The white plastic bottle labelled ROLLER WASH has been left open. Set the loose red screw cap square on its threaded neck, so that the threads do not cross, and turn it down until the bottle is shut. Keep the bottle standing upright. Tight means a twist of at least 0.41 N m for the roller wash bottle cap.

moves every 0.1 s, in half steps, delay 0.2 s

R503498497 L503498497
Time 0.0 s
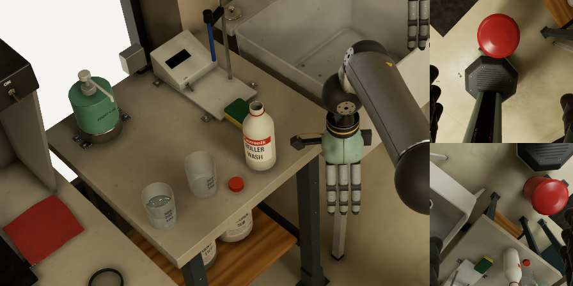C548 R586764561500600500495500400126t500425645i523574647m500574647r477574647e662681568 L535784472499600500504500600126t500576645i523426647m500426647r477426647e557702403

hold
R500500500498500501500
R496502501495502505500
R491502504492504506500
R486504505487506509500
R482508506484506513500e508542535
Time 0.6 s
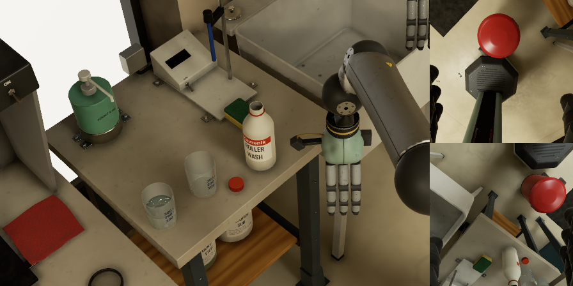C548 R584764561497600496494496400126t500425645i523574647m500574647r477574647e663683570 L535784472499600500504500600126t500576645i523426647m500426647r477426647e557702403

R478512507482506514500e506552541
R473516510478508513500e504558542
R467520508476508515500e499566545
R460522504475506517500e495574546
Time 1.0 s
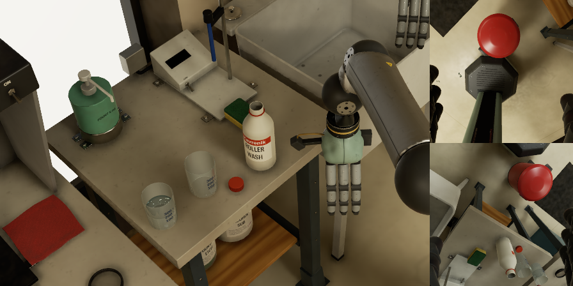C548 R579767563487598482489481402126t500425645i523574647m500574647r477574647e665694578 L535784472499600500504500600126t500576645i523426647m500426647r477426647e557702403

R452526502473506516500e486578546
R447530499471506516500e476586546
R440534491472504514500e469588544
R434538482472502514500e455592538 L502500499
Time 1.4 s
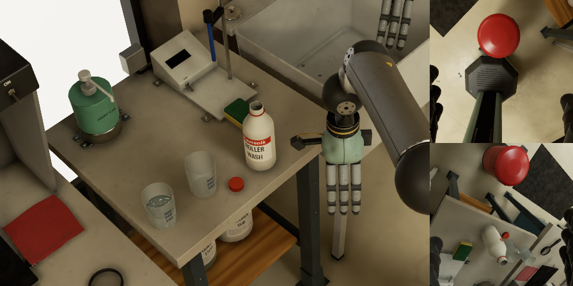C548 R566774564474588461489457410126t500425645i523574647m500574647r477574647e663711588 L535784472499600500504500600126t500576645i523426647m500426647r477426647e557702403

R426540473474500512500e442590533
R420538466477496511500e430578526
R417538454480494507500e417574520
R413536443482492506500e406566512
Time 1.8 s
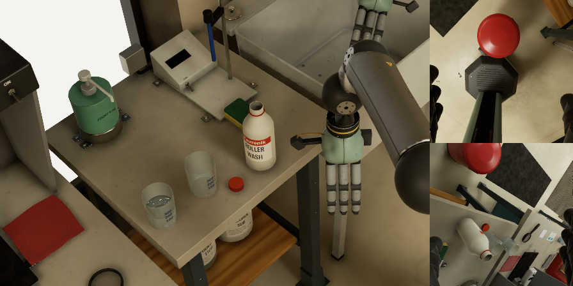C548 R549782558468577444494440421126t500425645i523574647m500574647r477574647e651730596 L535784472499600500504500600126t500576645i523426647m500426647r477426647e557703403

R411532435486492507500e403556503
R413530429490490506500e399542493 Le500500508
R416524425495488503500e392526486
R411516418501486504500e382512477
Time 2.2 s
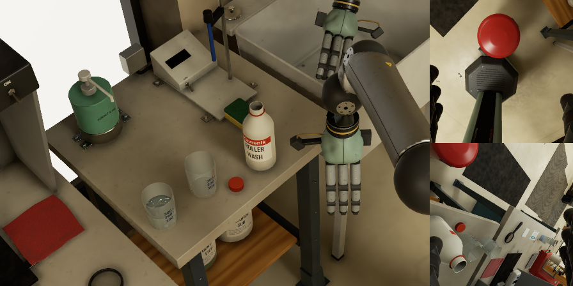C548 R530789544470569435501432427126t500425645i523574647m500574647r477574647e631742597 L535785472499600500504500600126t500576645i523426647m500426647r477426647e557702403

R419512420505486503500e390496471
R429510429509488504500e403490468
R434502434513490505500e410478465
R441498440515490506500e417468461
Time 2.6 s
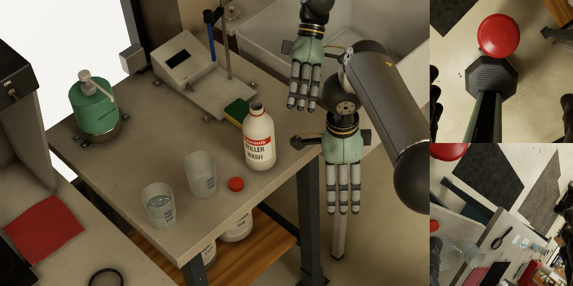C548 R513793530475571434510434425126t500425645i523574647m500574647r477574647e607742591 L535785472499600500504500600126t500576645i523426647m500426647r477426647e557702403

R447492450517490506500e424466456
R451492457519492507500e434466459
R455490466518494509500e445464457
R459486473518494509500e454458460
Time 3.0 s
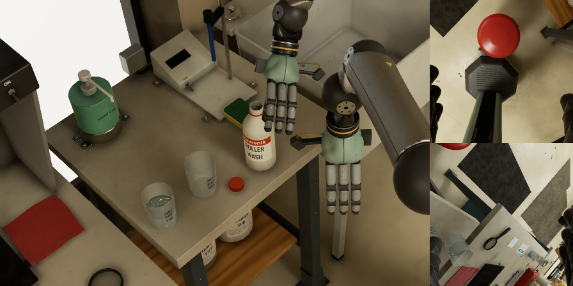C548 R500792519477578442519445419126t500425645i523574647m500574647r477574647e591735582 L535784472499600500504500600126t500576645i523426647m500426647r477426647e557702403

R466484479516496508500e459462459
R471482483515498506500e467466465
R476484488513498505500e474472471
R484488492511498505500e478480474
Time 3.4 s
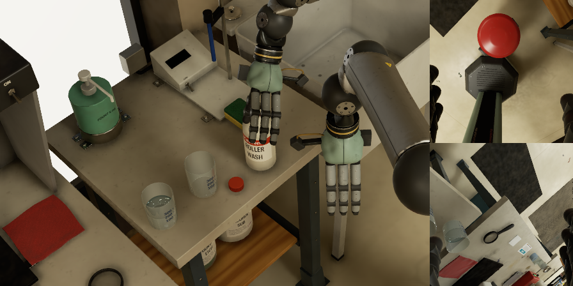C548 R491789514475584452525457413126t500425645i523574647m500574647r477574647e583726575 L535784472499600500504500600126t500576645i523426647m500426647r477426647e557702403

R489492493507500504500e487488484
R495494497
R500496498502500500500
hold
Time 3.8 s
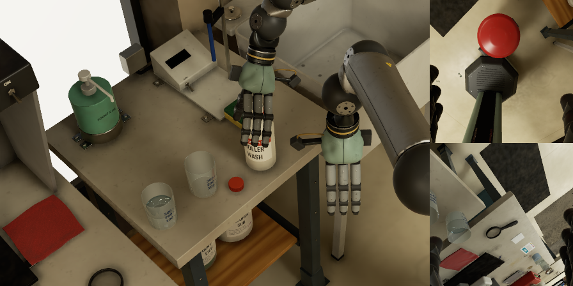C548 R488788514473585455526462411126t500425645i523574647m500574647r477574647e580723572 L535785472499600500504500600126t500576645i523426647m500426647r477426647e557702403

hold
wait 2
R505498497
R505496495
R505496495
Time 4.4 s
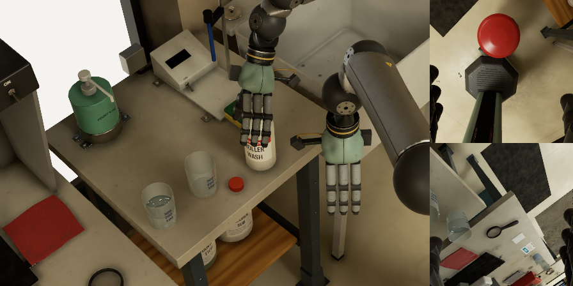C548 R489788514473586456526462411126t500425645i523574647m500574647r477574647e580723572 L535785472499600500504500600126t500576645i523426647m500426647r477426647e557702403

hold
hold
hold
R502502499 L503502497
R502512499e497514497 L503512497e499516504
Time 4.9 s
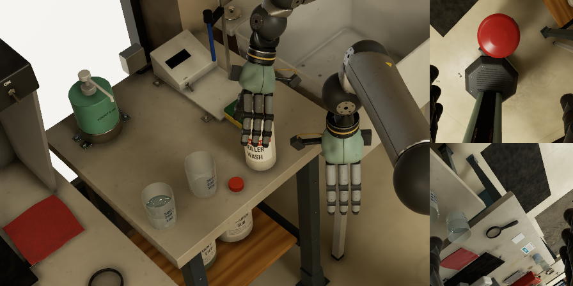C548 R489788513473586456526462411126t500425645i523574647m500574647r477574647e580723572 L535785472499600500504500600126t500576645i523426647m500426647r477426647e557702403

R503524497e497530497 L503524497e499530504
R503536497e495540497 L502536499e499540504
R502544499e495542497 L500546498e497544503
R502546499e497544497 L502548499e497546503
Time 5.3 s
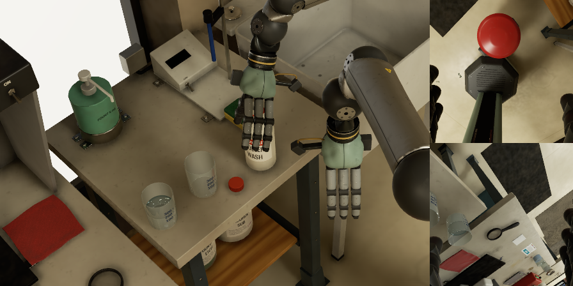C548 R489795513473586456526462411126t500425645i523574647m500574647r477574647e580728572 L535791472499600500504500600126t500576645i523426647m500426647r477426647e557708403

R503540497e497542497 L503540497e500544502
R503536497e497540497 L503536497e501542502
R503538497e495544497 L503540497e500544502
R503542497e495544497 L505542497e499544504
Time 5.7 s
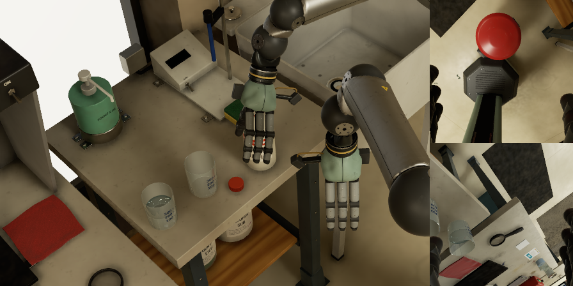C548 R489805513473585456526462411126t500425645i523574647m500574647r477574647e580737572 L535801472499600500504500600126t500576645i523426647m500426647r477426647e557717403

R500536498e497540497 L502536499e501540504
R502536499e497542497 L502538499e499542504
R502536499e497540497 L503538497e500542502
R502538499e497540497 L503538497e500542502
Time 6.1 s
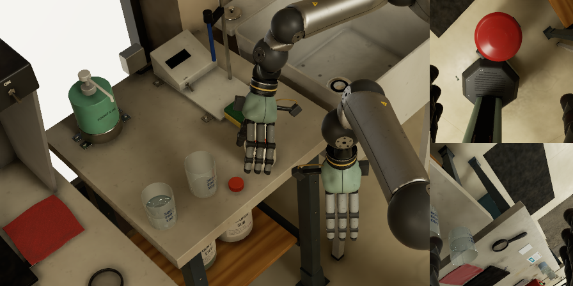C548 R489814513473585456526462411126t500425645i523574647m500574647r477574647e580747572 L535810472499600500504500600126t500576645i523426647m500426647r477426647e557726403

R503536497e497540497 L503536497e500540502
R503536497e497540497 L502536499e499540504
R502534499e497538497 L502534499e501538504
R502526499e497536495 L502528499e503536503
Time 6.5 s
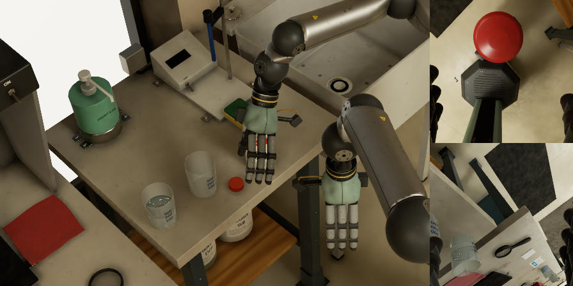C548 R489822513473585456526462411126t500425645i523574647m500574647r477574647e580755572 L535819472499600500504500600126t500576645i523426647m500426647r477426647e556735403

R503514497e497526495 L503516497e503526503
R503504497
hold
hold
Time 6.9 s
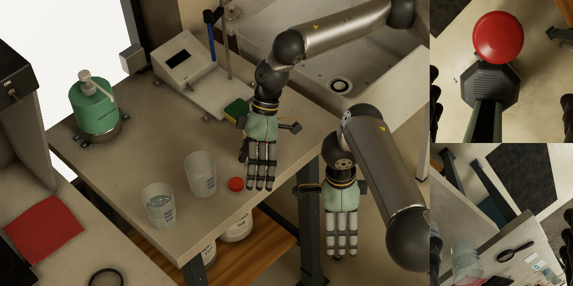C548 R489825513473585456526462411126t500425645i523574647m500574647r477574647e580760572 L535822472499600500504500600126t500576645i523426647m500426647r477426647e557740403

hold
hold
R489514518514506495500t500502500i500497500m500497500r500497500
R478530540527512490500t500506500i500494500m500494500r500494500
R472544553538516487500t500509500i500491500m500491500r500491500
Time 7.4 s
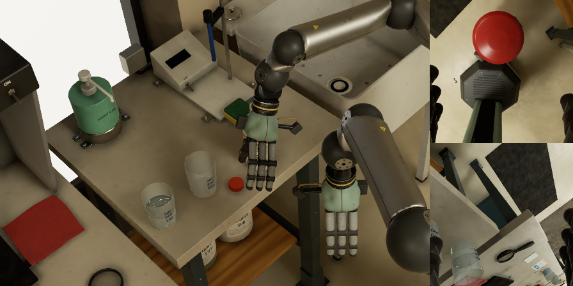C548 R488827516474588460524465409126t500425645i523573647m500573647r477573647e579760570 L535822472499600500504500600126t500576645i523426647m500426647r477426647e557740403

R472556563543518484500t500511500i500490500m500490500r500490500
R474562564543514486500t500510500i500490500m500490500r500490500
R477568560538510487500t500508500i500490500m500490500r500490500
R481562545527506490500t500506499i500489499m500489499r500489499
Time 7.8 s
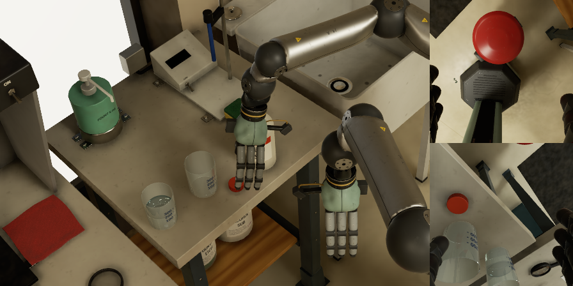C548 R482839529481598489510491401107t500436646i523561647m500561647r477561647e568758555 L535822472499600500504500600126t500576645i523426647m500426647r477426647e557740403

R485548525514504493500t500506499i500489499m500489499r500489499
R493526511t500506500i500489500m500489500r500489500
Rt500508499i500489500m500489500r500489500
R504498499502500500500t500509499i500494500m500494500r500494500
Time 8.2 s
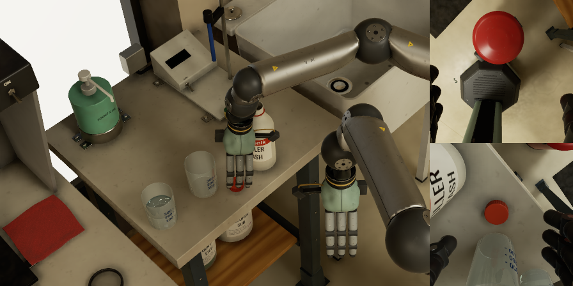C548 R478850537487599502507503400089t500443645i523550646m500550646r477550646e560763545 L535822472499600500504500600126t500576645i523426647m500426647r477426647e557740403

Rt500510500i500495500m500495500r500495500
Rt500510500i500496500m500496500r500496500
Rt500510500 L500500498
Rt500504500i500496500m500496500r500496500
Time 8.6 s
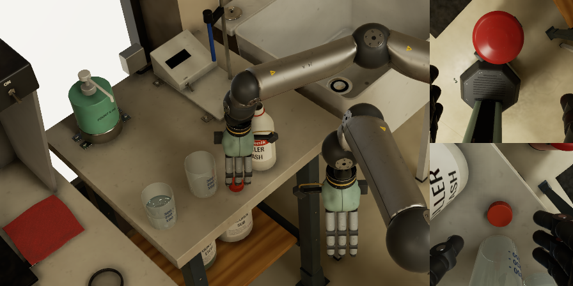C548 R478850537487599502507503400070t500453645i523541646m500541646r477541646e560763544 L535822472499600500504500600126t500576645i523426647m500426647r477426647e557740403

Rt500499500i500499500m500499500r500499500
R502502499t500502500i500497500m500497500r500497500
R500516498t500505500i500497500m500497500r500497500
R500532498t500505500
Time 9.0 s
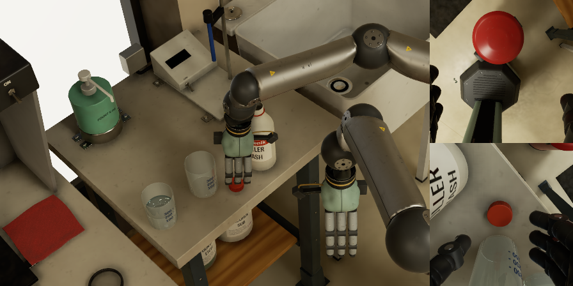C548 R478851537487599502507503400063t500457645i523538646m500538646r477538646e560764544 L535822472499600500504500600126t500576645i523426647m500426647r477426647e557740403

R500542500t500505500
R500544500t500505500i500497500m500497500r500497500
R502540500t500501500i500499500m500499500r500499500
R502532499t500501500
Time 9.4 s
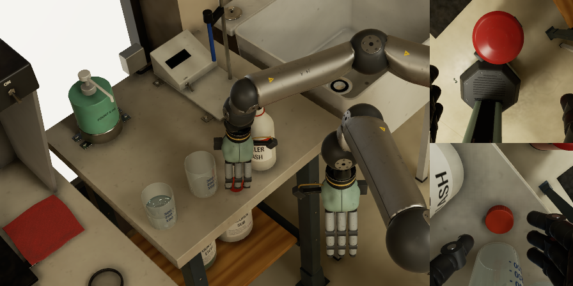C548 R477858537488599502507503400056t500462645i523535646m500535646r477535646e559769543 L535822472499600500504500600126t500576645i523426647m500426647r477426647e557740403

R504522499
R502512499
R502504499
hold
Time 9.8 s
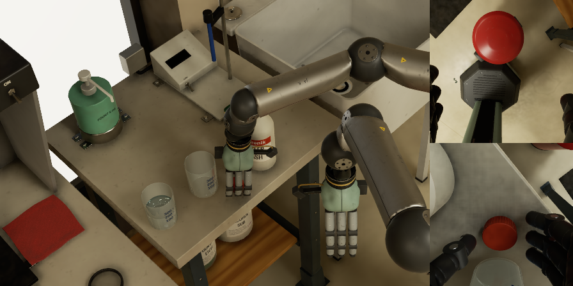C548 R477865538487599502507503400054t500463645i523534647m500534647r477534647e558772543 L535822472499600500504500600126t500576645i523426647m500426647r477426647e557740403

Ri500501500
hold
Rt500502500i500498500m500498500r500498500
R504498499t500505500i500495500m500495500r500495500
hold
Rt500505500i500495500m500495500r500495500
Rt500505500i500495500m500495500r500495500
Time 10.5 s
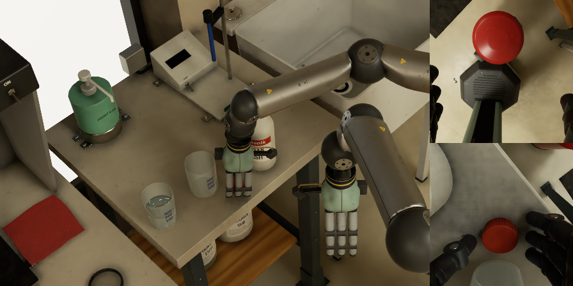C548 R477866538487599502507503400049t500465645i523532647m500532647r477532647e559773543 L535822472499600500504500600126t500576645i523426647m500426647r477426647e557740403

Rt500505500i500495500m500495500r500495500
Rt500505500i500495500m500495500r500495500
Rt500505500i500495500m500495500r500495500
Rt500501500i500495500m500499500r500495500
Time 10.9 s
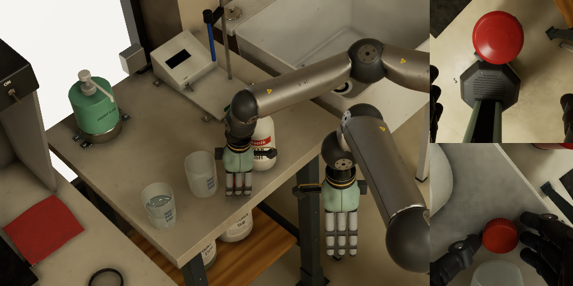C548 R477866538487599502507503400038t500471645i523526646m500526647r477526647e559773543 L535822472499600500504500600126t500576645i523426647m500426647r477426647e557740403

Ri500495500r500495500
Ri500495500r500495500
Ri500495500r500495500
R503498497i500495500r500495500
